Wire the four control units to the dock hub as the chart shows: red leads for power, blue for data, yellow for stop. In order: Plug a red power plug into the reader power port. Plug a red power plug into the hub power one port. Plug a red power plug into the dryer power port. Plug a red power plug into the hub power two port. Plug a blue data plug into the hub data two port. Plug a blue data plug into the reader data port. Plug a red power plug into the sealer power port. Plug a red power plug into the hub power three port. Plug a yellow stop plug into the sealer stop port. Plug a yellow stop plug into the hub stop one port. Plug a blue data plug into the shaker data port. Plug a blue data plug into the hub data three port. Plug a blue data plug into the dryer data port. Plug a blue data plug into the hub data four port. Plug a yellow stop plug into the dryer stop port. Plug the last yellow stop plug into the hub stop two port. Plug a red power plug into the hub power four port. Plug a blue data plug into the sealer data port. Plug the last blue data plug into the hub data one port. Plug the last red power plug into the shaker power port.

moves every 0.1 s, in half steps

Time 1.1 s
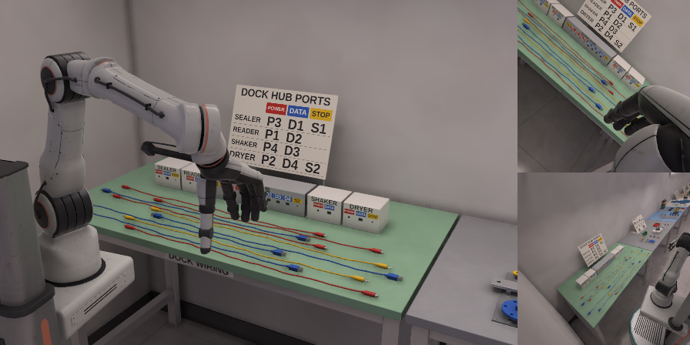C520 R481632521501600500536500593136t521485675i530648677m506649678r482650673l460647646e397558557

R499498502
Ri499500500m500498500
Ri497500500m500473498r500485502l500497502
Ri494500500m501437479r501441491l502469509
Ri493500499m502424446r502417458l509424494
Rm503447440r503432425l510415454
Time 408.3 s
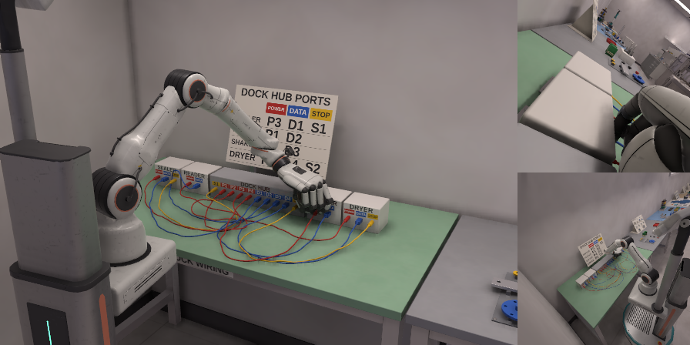C520 R546699685523597487576474441000t522552653i526582656m509564589r485561579l469560572e447584648

Rt501497500i500503500
Rt501497500i499503500
Rt501497500i499503500
Rr501500500l499500500
Ri499502501
R497498498
R492498494
R487498487t501499500r499500500l501500500
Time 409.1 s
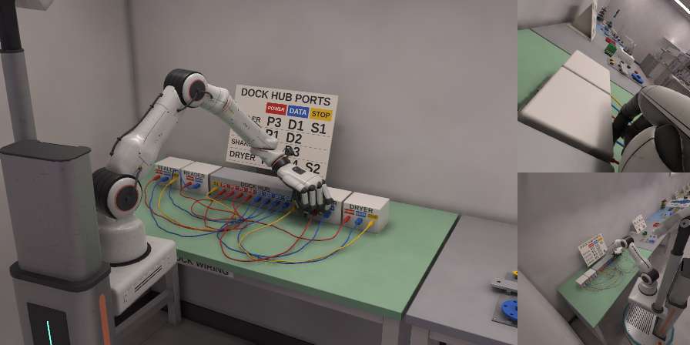C520 R545700684522597487576474440005t523549653i525586656m509564589r486561579l468559572e447584648

R485494480
R478482471t500501500m500499503r499499502l501500502
R471472464t500500501m500499508r500498506l501498505
R469462460m500499508r500498505l502497507
R470458463t501499501m500500509r500498509l501499504
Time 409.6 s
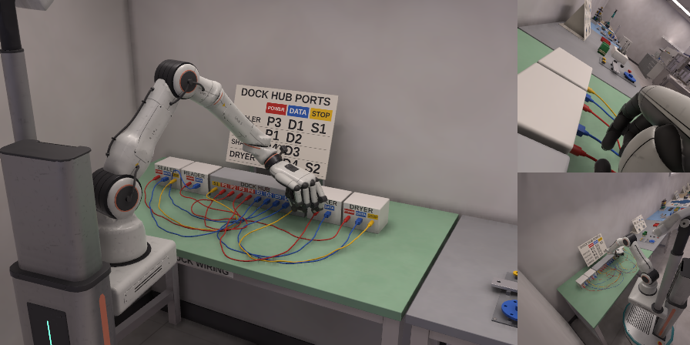C520 R539693676523596487576474440005t524548654i525586657m509563597r486559585l469557578e442577642

R477464470m500500503l501497505
R485478480m499500503r500499507l501498504
R492488490m499500503r500500503l501498504
Rr500500502l501500502
Ri500499500m500500503l500501502
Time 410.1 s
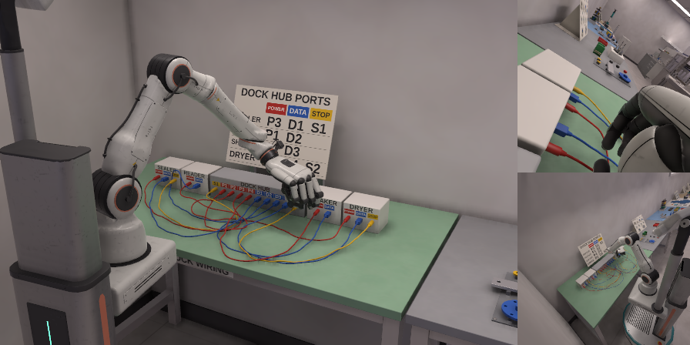C520 R536689673522597486576474440005t524548654i525587657m509562602r486557593l470555583e438572638

Ri500499500m500500503
hold
Rm500500502
Rl501500500
R497498498
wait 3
R488492499t500494501i499505500
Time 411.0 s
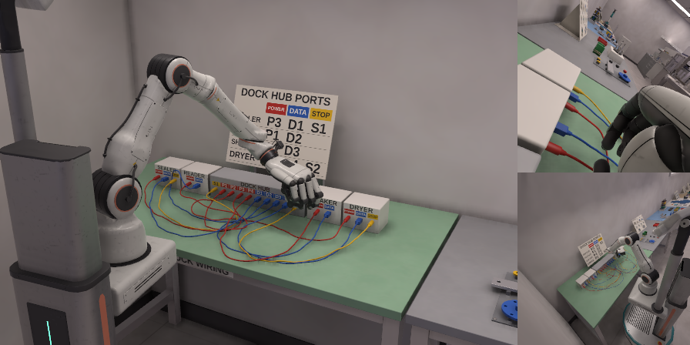C520 R536689673522597486576474440005t524548654i525586657m509562605r486557594l470555584e438572638

R476486500502500501500t499488501i499511499
R457478500501498503500t498484503i498515502
R440470500502498504500t494484511i497515510
R427464501504498505500t495490510
R420460501503496507500t496496506i499504506
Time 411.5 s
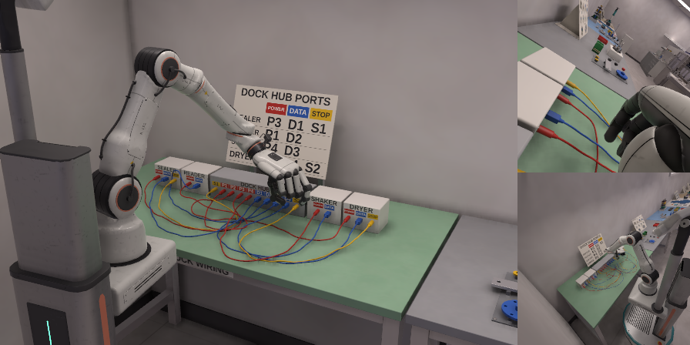C520 R523683673521597488577477441036t519527664i522606666m509562605r486557594l470555584e429566633

R417460502503496507500
R414460502503498507500t500499500
R411464503503498507500t502499500
R407468502502496508500t503499500
R400474502503496509500
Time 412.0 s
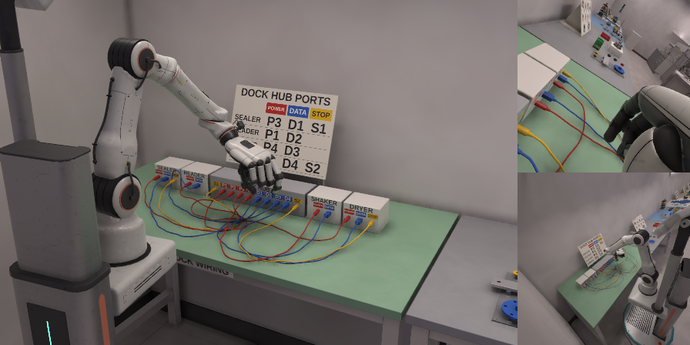C520 R499673674517598492580481443037t520526666i522607667m509562605r486557594l470555584e415558621

R393478505503496509500
R391482504503496509500
R388484505502496511500
R390484503502496511500
R391482504502496511500
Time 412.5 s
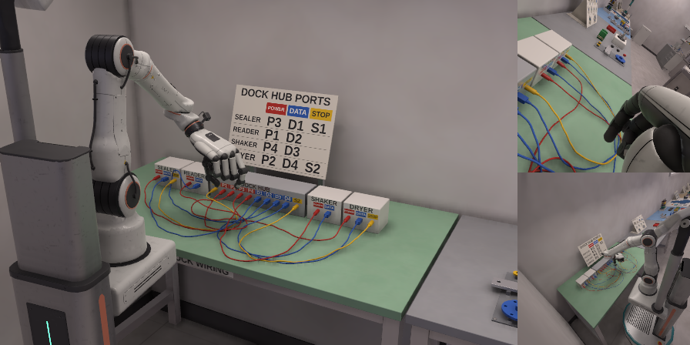C520 R470668676511599495583488446037t521526666i522607667m509562605r486557594l470555584e405555608

R391482504502496511500
R390482506502494511500
R388484505504496512500
R393484505504496512500
R400486505502496511500
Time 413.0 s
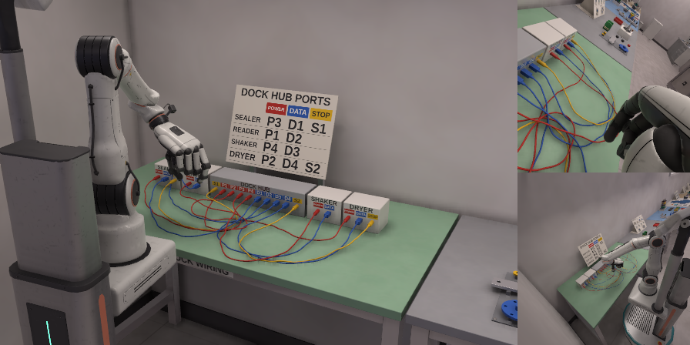C520 R440663678505600499586495449037t521526666i522607667m509562605r486557594l470555584e402554599

R413488504502496508500
R436490503502496508500
R458492501
R482496502
hold
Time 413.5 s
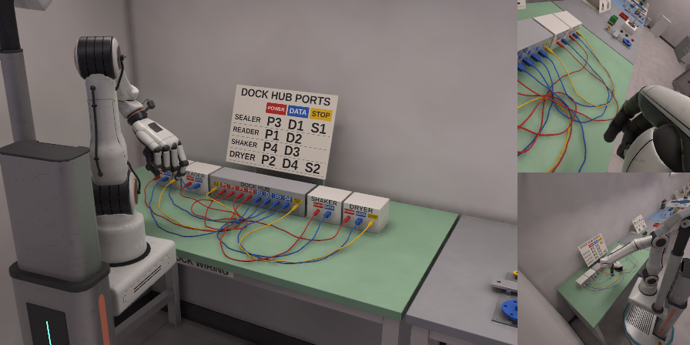C520 R424661678501600500587499451037t521526666i522607667m509562605r486557594l470555584e402554597

R500500500
R501500498501500503500
hold
R501498498
hold
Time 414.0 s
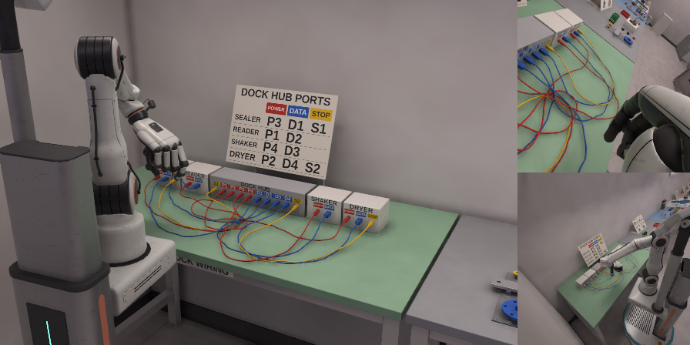C520 R424661678500600500587500451037t521526666i522607667m509562605r486557594l470555584e402554596

hold
hold
hold
hold
hold
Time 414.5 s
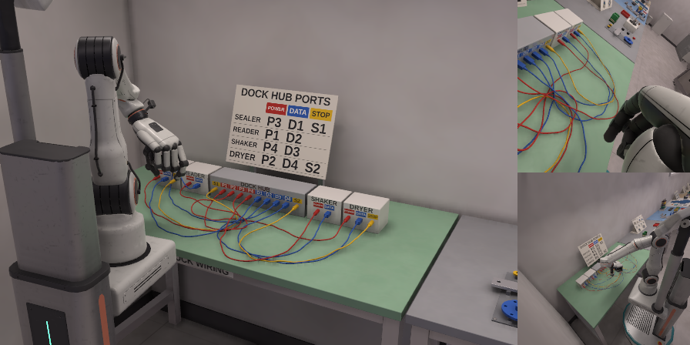C520 R424661678500600500587500451037t521526666i522607667m509562605r486557594l470555584e402554596

hold
hold
hold
hold
hold
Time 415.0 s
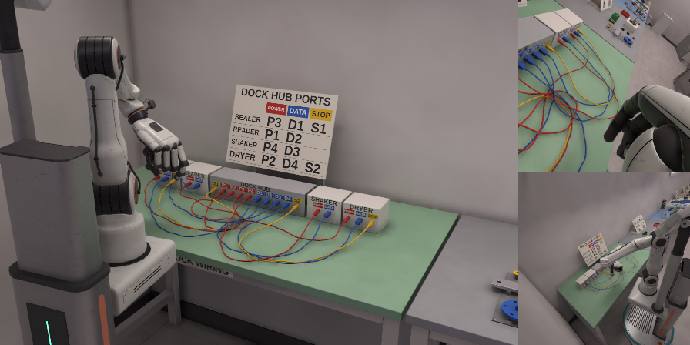C520 R424661678500600500587500451037t521526666i522607667m509562605r486557594l470555584e402554596

done
